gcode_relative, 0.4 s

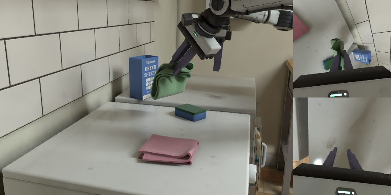R 589 -240 115, 5 0 -100, 0 -100 0, 44. L 679 222 182, 59 -33 -74, 63 -39 68, 12. Camera 458 1161 358, 30 -92 -27, -95 -31 0

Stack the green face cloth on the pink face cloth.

T2 G91 G1 X24.8 Y81.2 Z-6.7 A-1.3 B-1.1 C15.9 S7.2
